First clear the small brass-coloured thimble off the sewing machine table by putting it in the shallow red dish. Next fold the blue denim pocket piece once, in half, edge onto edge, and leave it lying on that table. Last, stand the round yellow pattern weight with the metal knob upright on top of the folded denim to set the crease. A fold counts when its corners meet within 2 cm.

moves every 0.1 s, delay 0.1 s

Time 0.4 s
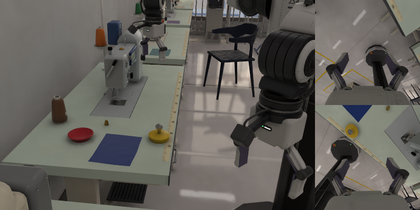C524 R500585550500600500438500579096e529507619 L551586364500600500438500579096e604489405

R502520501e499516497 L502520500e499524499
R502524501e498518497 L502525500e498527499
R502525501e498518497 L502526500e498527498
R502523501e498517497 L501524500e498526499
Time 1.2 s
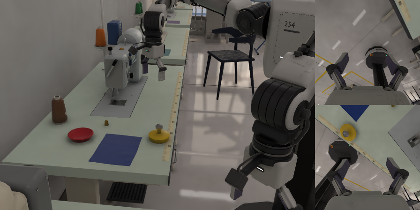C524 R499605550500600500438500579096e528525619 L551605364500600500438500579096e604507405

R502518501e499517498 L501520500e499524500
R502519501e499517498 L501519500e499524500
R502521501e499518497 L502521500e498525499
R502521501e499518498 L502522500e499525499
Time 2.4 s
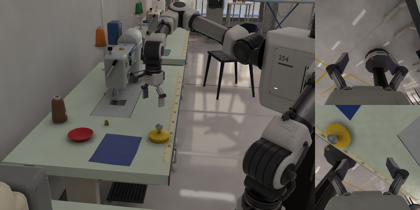C524 R500632550500600500438500579096e528553619 L551633364500600500438500579096e604535405

hold
L502500500
hold
hold
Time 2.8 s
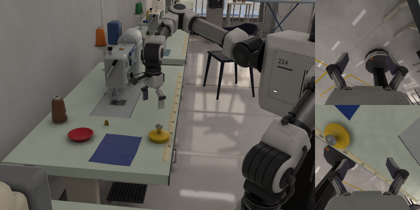C524 R500633550500600500438500579096e528555619 L551634364500600500438500579096e604538405

R501500501
R497500501500501501500
R493501501499502502493
R489502501499503502500
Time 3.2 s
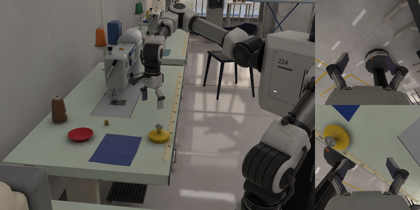C524 R498634550499600500439500579096e528554619 L551634364500600500438500579096e604538405

R486503501499504502488
R482503502499504502500
R479504502499504503494
R477504501498505504500
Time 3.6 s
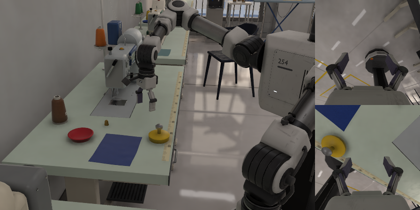C524 R491636550497600498444500583081e527551616 L551634364500600500438500579096e604538405

R476504500498506504493
R475505500498506504500
R473505500498506504494
R472504500498506504500
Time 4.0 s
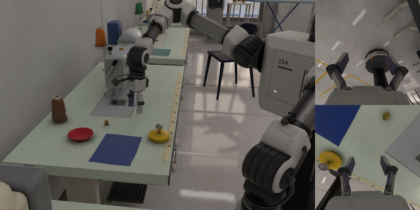C524 R479638550492600496451499587067e524546609 L551634364500600500438500579096e604538405

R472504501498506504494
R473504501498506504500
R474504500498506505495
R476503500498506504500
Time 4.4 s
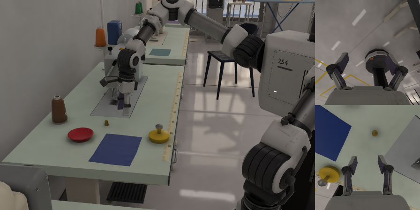C524 R467641550487599495459499591054e520542601 L551634364500600500438500579096e604538405

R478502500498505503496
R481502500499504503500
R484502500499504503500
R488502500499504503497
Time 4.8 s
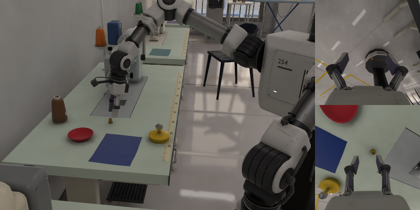C524 R457643551483598494466500594048e516541593 L551634364500600500438500579096e604538405

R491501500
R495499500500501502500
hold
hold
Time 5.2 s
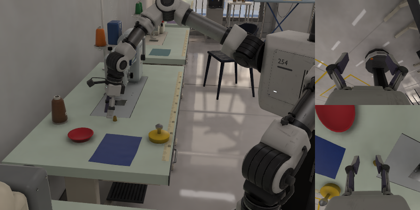C524 R453644550480598494469499595045e515541590 L551634364500600500438500579096e604537405

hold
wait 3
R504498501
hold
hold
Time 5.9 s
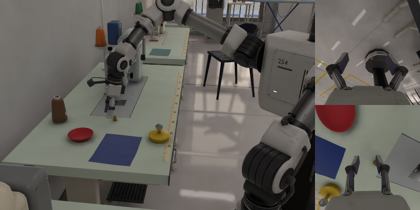C524 R453643551480598494469499595045e515541591 L551634364500600500438500579096e604538405

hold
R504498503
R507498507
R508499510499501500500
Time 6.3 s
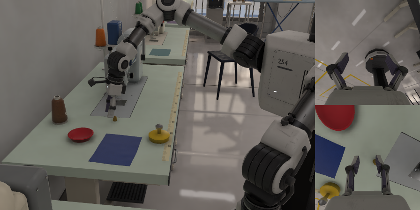C524 R454643551480598494469499595045e515541592 L551634364500600500438500579096e604538405

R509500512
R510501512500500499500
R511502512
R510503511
